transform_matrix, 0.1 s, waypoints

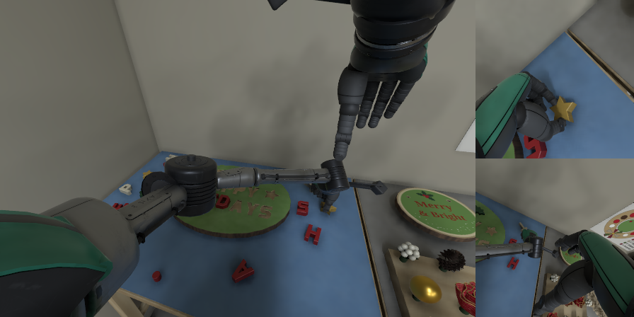R 426 67 381, 0 0 -100, 100 0 0, 96, tips 15 -12 123, 21 106 124, 4 106 125, -13 107 122, -28 104 102. L 650 86 20, 0 0 -100, -98 -22 0, 10, tips 15 -29 124, 16 -65 125, 6 -44 72, -10 -40 63, -21 -40 57. Base. Head 33 29. Camera 113 50 521, 69 48 -55, 55 -84 -5
right matrix: -0.001 1.000 -0.003 0.426 1.000 0.001 -0.002 0.067 -0.002 -0.003 -1.000 0.381; gripper: 0.096; thumb: 0.015 -0.012 0.123; index: 0.021 0.106 0.124; middle: 0.004 0.106 0.125; ring: -0.013 0.107 0.122; little: -0.028 0.104 0.102
left matrix: 0.221 -0.975 -0.005 0.650 -0.975 -0.221 0.004 0.086 -0.005 0.004 -1.000 0.020; gripper: 0.010; thumb: 0.015 -0.029 0.124; index: 0.016 -0.065 0.125; middle: 0.006 -0.044 0.072; ring: -0.010 -0.040 0.063; little: -0.021 -0.040 0.057
base: 0.000 0.000 0.000
head: 0.580 0.511

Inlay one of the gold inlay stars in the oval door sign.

right matrix: 0.000 1.000 -0.001 0.425 1.000 0.000 0.000 0.067 0.000 -0.001 -1.000 0.381
left matrix: 0.229 -0.973 0.000 0.650 -0.973 -0.229 -0.004 0.089 0.004 0.001 -1.000 0.041; gripper: 0.000; thumb: 0.016 -0.044 0.119; index: 0.018 -0.048 0.120; middle: 0.006 -0.044 0.070; ring: -0.010 -0.040 0.060; little: -0.021 -0.041 0.056
